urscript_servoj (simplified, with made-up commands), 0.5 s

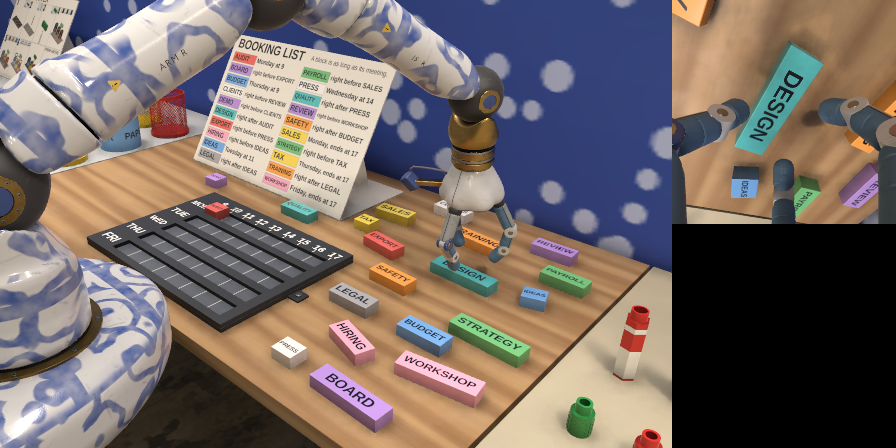R joints 11 56 -12 69 16 51 -24, 650 -177 51, 12 0 -99, 99 -5 12, 58, tips 0 -37 146, 32 19 147, -32 18 147. Torso joints 506. Base. Camera -114 -608 514, 66 61 -44, 68 -73 1
servoj([0.1859, 0.9708, -0.2177, 1.1966, 0.2760, 0.8839, -0.4187])
rq_move(151)
set_thumb([0.000, -0.037, 0.146])
set_index([0.032, 0.019, 0.147])
set_middle([-0.032, 0.018, 0.147])
set_torso([0.506])
set_base([0.000, 0.000, 0.0000])

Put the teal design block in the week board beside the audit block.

servoj([0.1839, 0.9789, -0.2162, 1.1994, 0.2770, 0.8689, -0.4170])
set_base([0.000, 0.000, -0.0001])
